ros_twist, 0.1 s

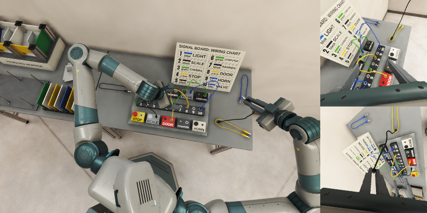R 611 -249 410, 44 57 -69, -90 31 -32, 12. L 520 66 258, 43 -36 -83, -65 -76 -1, 100. Base. Camera 150 -53 1157, 30 17 -94, 49 -87 0

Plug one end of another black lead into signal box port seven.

right_twist: {linear: {x: -0.016, y: 0.002, z: 0.172}, angular: {x: -0.18, y: -0.15, z: 0.26}}
right_gripper: {position: 0.000}
left_twist: {linear: {x: -0.008, y: -0.206, z: -0.011}, angular: {x: 0.00, y: 0.00, z: -0.23}}
left_gripper: {position: 0.100}
cmd_vel: {linear: {x: 0.000, y: 0.000}, angular: {z: 0.00}}
